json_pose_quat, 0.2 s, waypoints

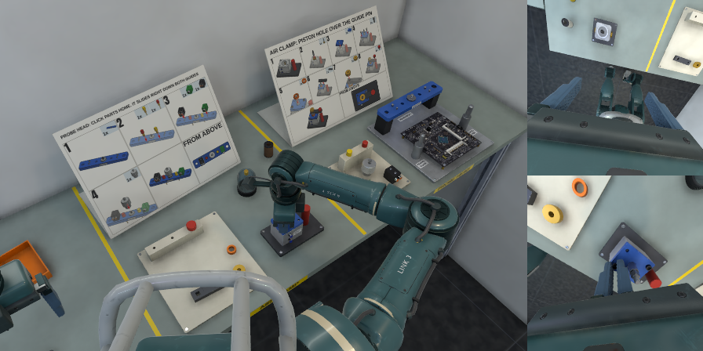R 424 -408 933, 0 0 -100, 78 -62 0, 8. L 354 137 1202, 0 0 -100, 0 -100 0, 110. Base. Camera -74 -2 1860, 54 -37 -76, -57 -82 0
{"right": {"position": [0.424, -0.408, 0.933], "rotation": [0.001, 0.901, 0.433, 0.000], "gripper": 0.008}, "left": {"position": [0.354, 0.137, 1.202], "rotation": [0.000, 1.000, 0.001, 0.000], "gripper": 0.110}, "base": [0.000, 0.000, 0.000]}

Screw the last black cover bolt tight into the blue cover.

{"right": {"rotation": [0.001, 0.936, 0.353, 0.000], "gripper": 0.000}, "left": {"position": [0.354, 0.137, 1.201]}}
